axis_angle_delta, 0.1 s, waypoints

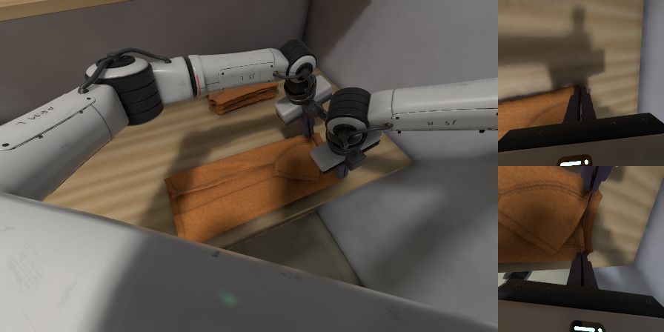R 475 -146 810, 22 -28 -93, 57 -74 36, 2. L 595 -48 809, 22 -28 -93, 58 -73 36, 4. Base. Head 14 57. Camera 137 17 1287, 52 13 -84, 25 -97 0

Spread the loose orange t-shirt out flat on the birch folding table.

right position: 0.9 -1.3 0.0; rotation: -0.76 -0.65 0.01 2.2; gripper: 0.0
left position: 0.9 -1.3 0.0; rotation: -0.47 -0.88 0.02 0.6; gripper: 0.0
base: 0.0 0.0 0.0
head: 0.0 -0.8
